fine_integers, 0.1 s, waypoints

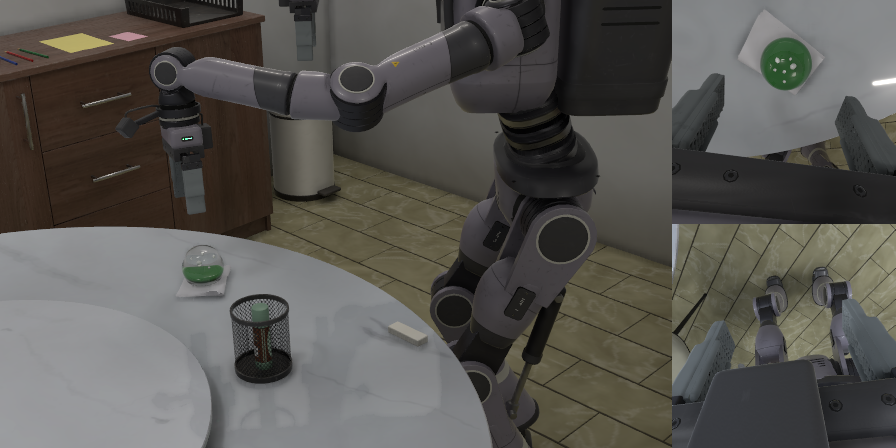R 402 29 307, 0 0 -100, 0 -100 0, 94. L 581 366 150, -4 9 -100, 37 -92 -10, 94. Camera 272 1851 762, 4 -91 -41, -100 -3 -4
40237,2878,30746,31416,18,5,9400,58059,36576,14974,-29888,-5813,290,9394

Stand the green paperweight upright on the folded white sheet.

done
